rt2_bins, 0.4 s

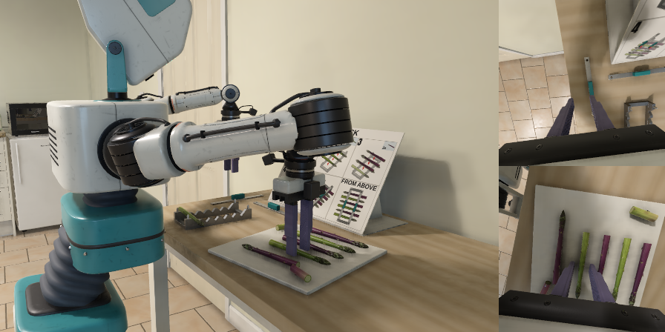R 404 -218 27, 0 0 -100, 97 23 0, 36. L 523 341 111, 0 0 -100, 7 -100 -1, 39. Base. Camera -143 -948 376, 49 85 -18, 87 -50 0

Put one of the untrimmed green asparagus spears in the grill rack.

0 128 128 126 128 127 128 184 128 128 128 128 128 128 177 128 128 128
